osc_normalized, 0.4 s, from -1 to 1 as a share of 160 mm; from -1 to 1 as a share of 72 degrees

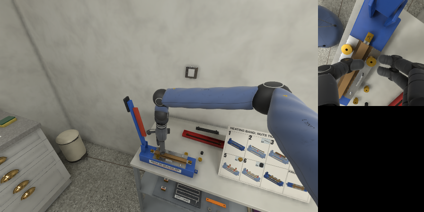R 714 91 87, 0 0 -100, 97 26 0, 28, tips 0 -26 158, 15 25 160, -15 25 160. Camera 147 11 765, 83 14 -54, 16 -99 0

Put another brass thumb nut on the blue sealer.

[0.013, -0.269, 0.086, -0.002, -0.002, 0.433, 0.63, 0.000, 0.000, 0.000, 0.000, 0.000, 0.000, 0.000, 0.000, 0.000]
